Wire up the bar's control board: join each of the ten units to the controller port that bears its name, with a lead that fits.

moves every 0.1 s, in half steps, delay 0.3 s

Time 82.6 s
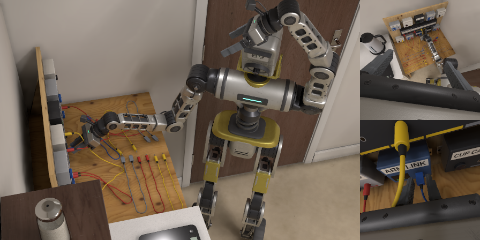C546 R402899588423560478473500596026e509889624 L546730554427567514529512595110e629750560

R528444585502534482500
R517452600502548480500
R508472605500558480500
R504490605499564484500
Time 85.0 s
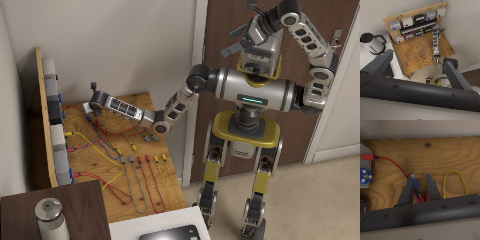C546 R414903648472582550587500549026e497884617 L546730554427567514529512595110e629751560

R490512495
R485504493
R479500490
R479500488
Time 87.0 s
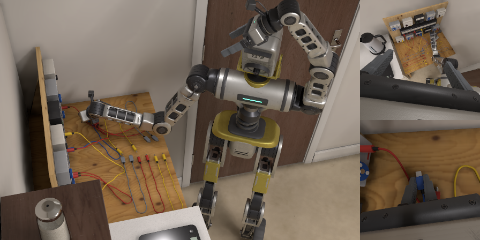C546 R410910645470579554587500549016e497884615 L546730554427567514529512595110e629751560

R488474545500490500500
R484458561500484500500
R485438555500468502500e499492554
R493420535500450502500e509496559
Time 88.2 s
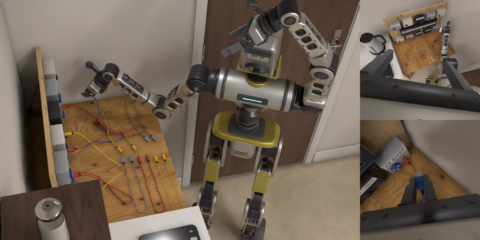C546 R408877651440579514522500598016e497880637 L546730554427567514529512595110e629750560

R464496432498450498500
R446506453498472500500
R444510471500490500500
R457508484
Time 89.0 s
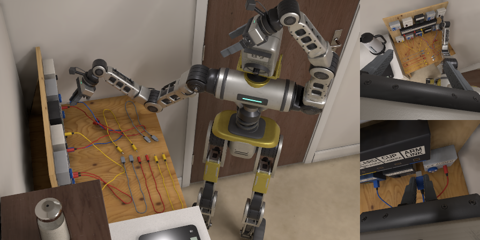C546 R396875633441579484474500596016e488873639 L546730554427567514529512595110e629750560

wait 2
R500498500500498500500
R498498500
R486498497
R472498493
R473498491
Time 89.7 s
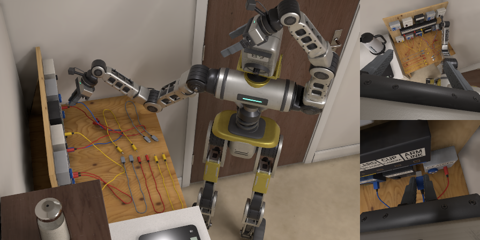C546 R395875632441579484473500596016e487873638 L546730554427567514529512595110e629750560

R480498494
R486498497
R488498497
R492500497
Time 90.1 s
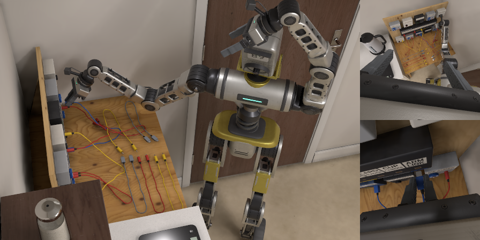C546 R391875631441579484473500596016e484870638 L546730554427567514529512595110e629750560

hold
hold
R490498497
R484498495
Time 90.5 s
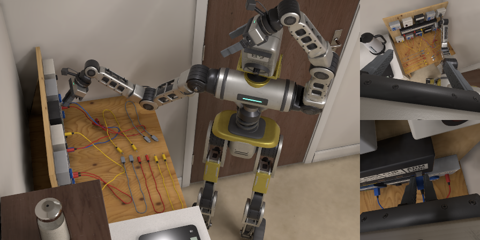C546 R389875631441579484473500596016e482869637 L546730554427567514529512595110e629750560

R477498492
R473498491
R475498492
R480498494
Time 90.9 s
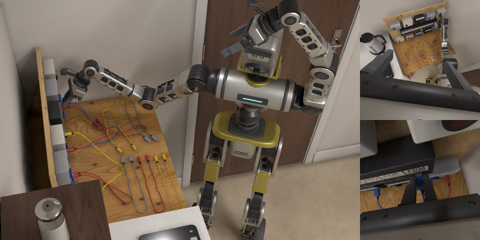C546 R388875631441579484473500596016e482868637 L546730554427567514529512595110e629750560

R490498497
R500498498
R502498498
R502498500
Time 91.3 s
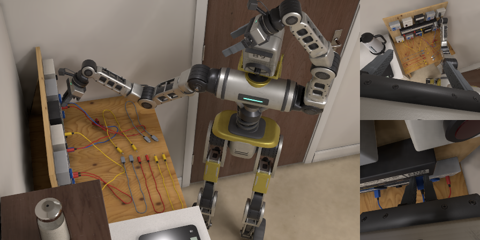C546 R387875630442580484473500596016e480867637 L547730555426566514529512595110e629750560

hold
hold
hold
R502498498498498500510
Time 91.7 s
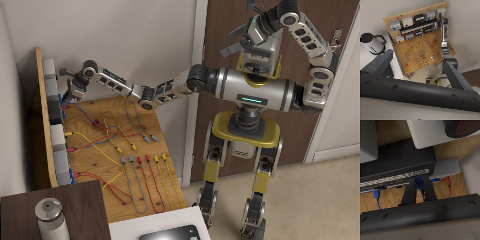C546 R387875630441579484473500596016e481868637 L546730554427567514529512595110e629750560

hold
R502498500500500500500
R512492503500498500500
R526484506500494498500
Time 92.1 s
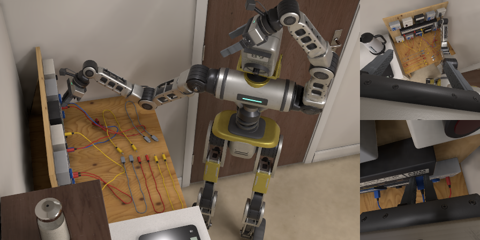C546 R387875630441579483473500596026e481868637 L546730554427567514529512595110e629750560

R545468512500490498500
R561454518502486498500
R579444519502480496500
R593442517503474494500e518494544
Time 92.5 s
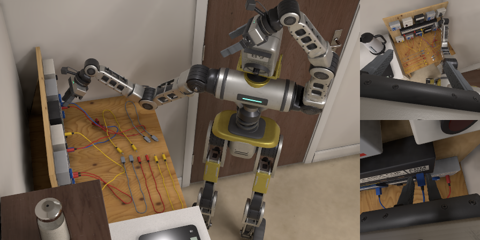C546 R390873631442579482471500596026e482869638 L546730554427567514529512595110e629750560

R604454504503462492500e532488569
R610472488505450490500e543484580
R605496473507440491500e549484577
R596516461507434491500e552482569
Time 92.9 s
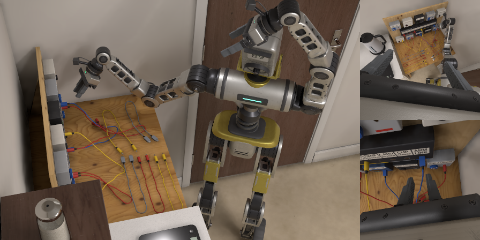C546 R405862634446580475458500591026e486869644 L546730554427567514529512595110e629750560

R585532454507434491500e552476565
R575542451507434493500e549470561
R567548448504432496500e539466554
R559552447502432496500e523476534
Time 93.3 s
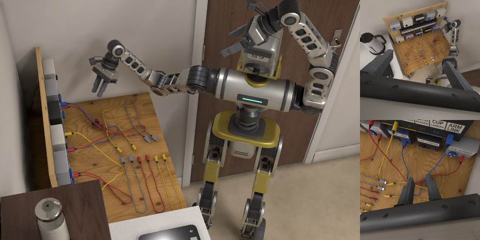C546 R429861628467585459421499562026e498864663 L546730554427567514529512595110e629750560

R549556448500434498500
R539558447496434500500
R531562449494434499500
R523564450494434497500
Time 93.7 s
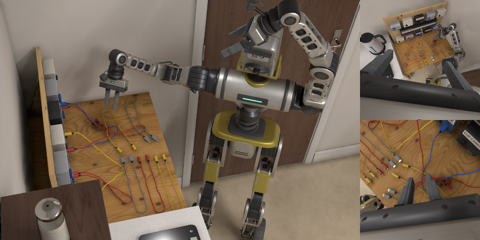C546 R443871617491588453402500518026e503860670 L546730554427567514529512595110e629751560

R517568451492436497500
R512572455492436497500
R505570464492442497500
R498562474494452497500
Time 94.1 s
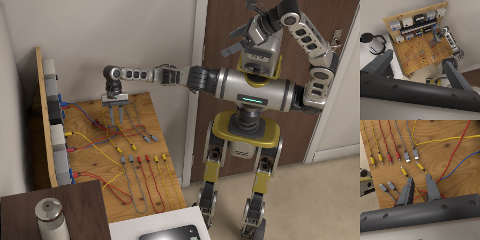C546 R449884606516586451405500469026e499862666 L546730554427567514529512595110e629751560

R495550484496466498500e466488481
R493536491498478498500e472478493
R494520497498490500500e484482501
hold
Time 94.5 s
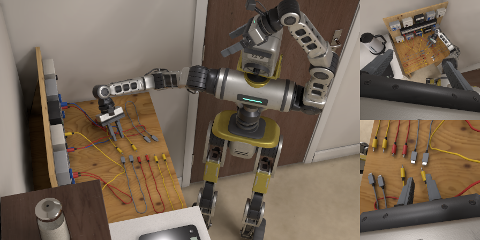C546 R450898599537582457424500435026e490861660 L546730554427567514529512595110e629750560

hold
hold
R507508493502502500497
R511518485502504500497
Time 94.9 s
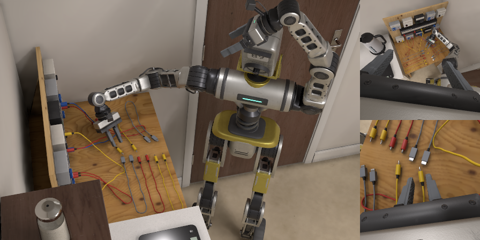C546 R449902599540582459429500430026e488859660 L546730554427567514529512595110e629750560

R511530485502504500500
R509536493
R504530496
R500518498
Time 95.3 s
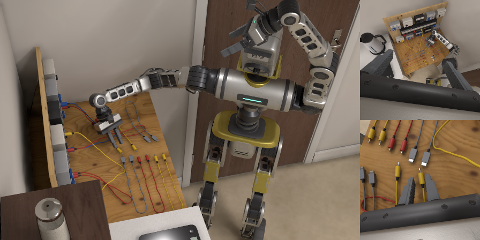C546 R450905597539582459428500431023e489860659 L546730554427567514529512595110e629750560

R500508500
hold
hold
hold
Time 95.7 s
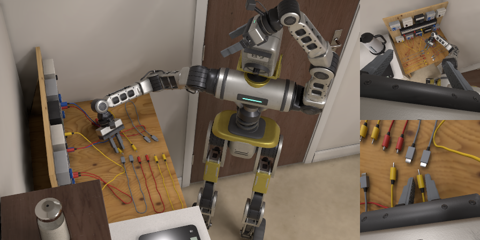C546 R451910596539582459427501431023e490862658 L546730554427567514529512595110e629750560

R500500500500500500477
hold
hold
hold
R502492498500502500500
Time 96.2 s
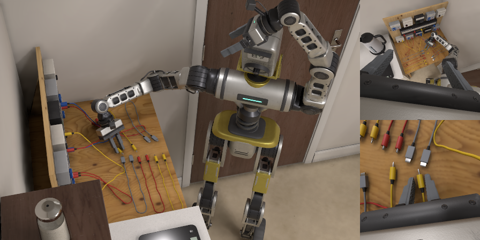C546 R451910596539582459427501431012e490862659 L546730554427567514529512595110e629750560

R507476493500506500500
R522462482500516500500
R539454467500526500500
R556454455500538500500
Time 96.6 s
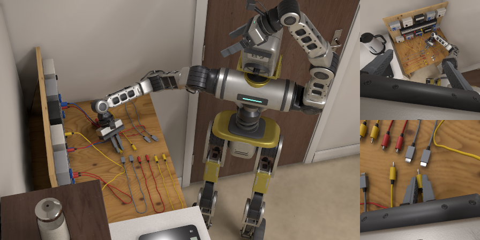C546 R452909596539582459426501432011e490862659 L546730554427567514529512595110e629750560

R569456446500550500500
R561456453500558500500
R537450473500562500500
R506446497498564500500
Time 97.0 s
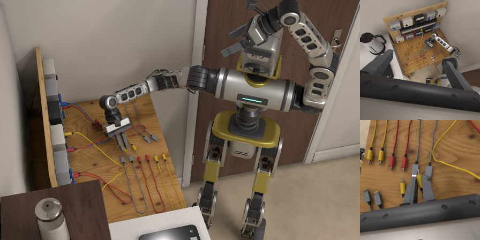C546 R459901590530583453416500447011e497864663 L546730554427567514529512595110e629750560

R483446514496564500500
R463446527496564500500
R451448536498564500500
R440452539498564500500
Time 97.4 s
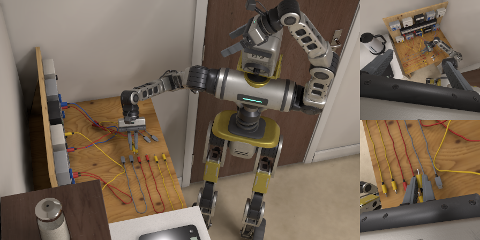C546 R467889584503583444400499495011e511868667 L546730554427567514529512595110e629750560

R430458538498564500500
R422466537500564502500
R415474534500566502500
R405482529500566500500
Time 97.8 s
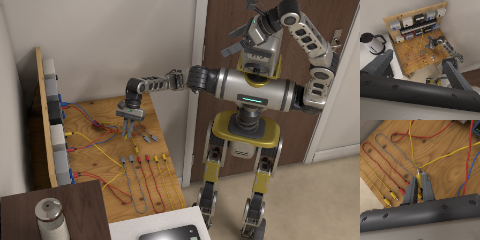C546 R456878592476582447409500541011e511868667 L546730554427567514529512595110e629750560

R395490527500564500500
R389498524502562498500
R384502517502558498500
R391506508502544500500
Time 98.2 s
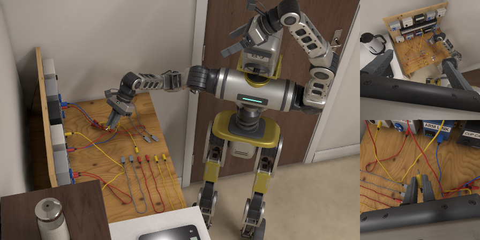C546 R436873599455581464438500578011e501867662 L546730554427567514529512595110e629750560

R408510498502526502500
R433510490500512502500
R455508490
R475506492
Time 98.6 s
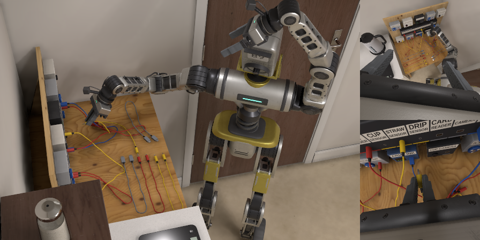C546 R416873602446582482468500595011e490864656 L546730554427567514529512595110e629750560

R490504495
hold
hold
hold
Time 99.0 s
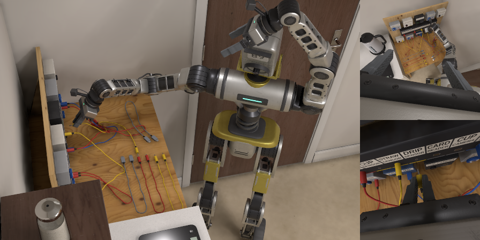C546 R405875600444582485474500596011e484862651 L546730554427567514529512595110e629750560

R488502499500500502500
R476502496500500504500
R474500494
R480500494
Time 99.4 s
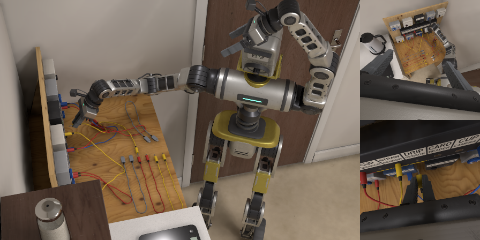C546 R404875600444582485473500596011e484862651 L546730554427567514529512595110e629750560

R478498494
R474500494
R473500491
R473500491
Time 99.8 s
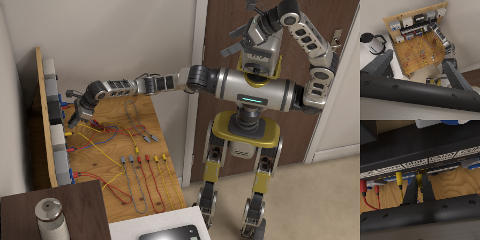C546 R399875599443581485473499596011e481860649 L546730554427567514529512595110e629750560

hold
hold
R494500497
R502500500
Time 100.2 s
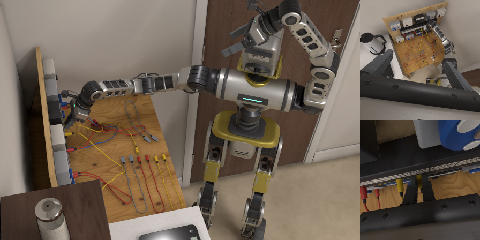C546 R396875598445582485473499596012e478859648 L547730554426566514529512595110e629750560

R504500500
R506500501
hold
hold
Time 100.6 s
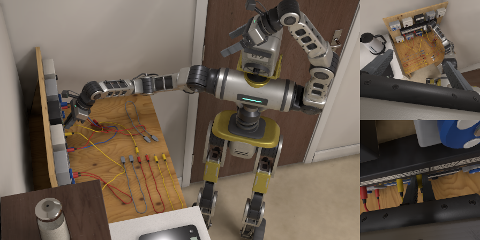C546 R396876598443581485473499596011e479859648 L545731554427567514529512595110e629750560

R502498500500500500500
hold
hold
hold
R500500500
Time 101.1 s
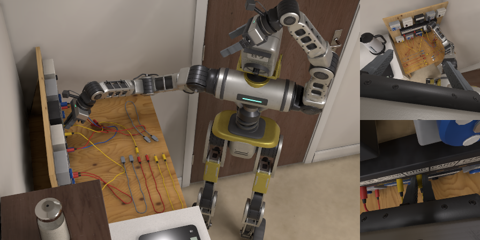C546 R396876598442580485473499596011e480860648 L546730554427567514529512595110e629750560

hold
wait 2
R500500500500500500516
hold
hold
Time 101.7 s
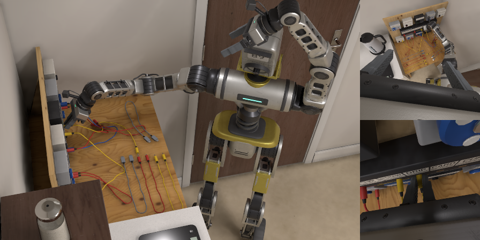C546 R396876598443580485473499596011e479860648 L546730554427567514529512595110e629750560

R510494503
R524484506500500502500
R539468510498502504500
R553454515497504506500
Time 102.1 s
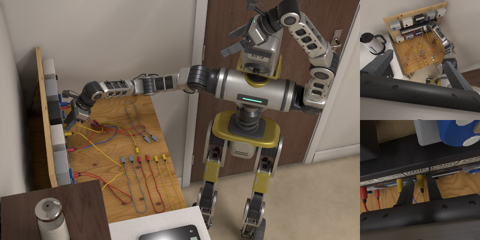C546 R396875598443580485473499596027e480860648 L546730554427567514529512595110e629750560

R567446518497508508500
R581442519497510512500
R593460513498516518500
R600492503498524524500
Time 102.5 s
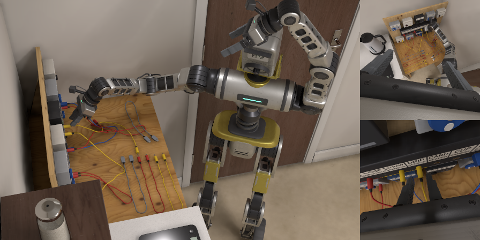C546 R404869600440579485475500597027e483862651 L546730554427567514529512595110e629750560

R593532490497532530500e572538523
R580562481499536532500
R571576470500540526500
R566576462500548520500
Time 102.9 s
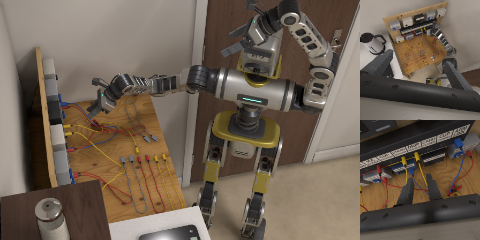C546 R423862602429570491486499599027e493868655 L546730554427567514529512595110e629750560

R558566461501556512500e505560398
R550550460500560502500e527574358
R544538458497560494500e566576325
R540530457495558489500e590556311
